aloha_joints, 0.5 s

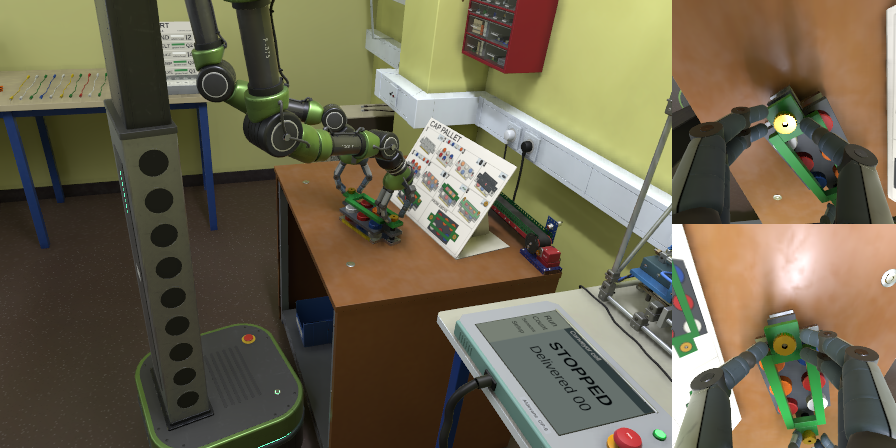R joints -10 1 78 -10 -40 -164, 515 -155 90, -2 0 -100, -100 0 2, 35, tips 0 -26 146, 12 26 146, -12 25 147. L joints -22 2 77 8 -40 168, 486 45 90, -2 1 -100, 86 -50 -2, 34, tips 0 26 146, 12 -25 146, -12 -25 146. Torso joints 793. Base. Camera -277 -1238 826, 42 76 -50, 88 -47 4
[-0.389, 0.026, 1.343, 0.133, -0.699, 2.933, 0.27, 0.000, 0.026, 0.146, 0.012, -0.025, 0.146, -0.012, -0.025, 0.146, -0.179, 0.017, 1.354, -0.178, -0.703, -2.864, 0.27, 0.000, -0.026, 0.146, 0.012, 0.026, 0.146, -0.012, 0.025, 0.147, 0.793, 0.000, 0.000, 0.000]

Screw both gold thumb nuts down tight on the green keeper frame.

[-0.388, 0.033, 1.333, 0.135, -0.697, 2.930, 0.14, 0.000, 0.016, 0.146, 0.012, -0.017, 0.146, -0.012, -0.017, 0.146, -0.174, 0.017, 1.350, -0.175, -0.700, -2.869, 0.12, 0.000, -0.016, 0.146, 0.012, 0.016, 0.147, -0.012, 0.015, 0.147, 0.793, 0.000, 0.000, 0.000]
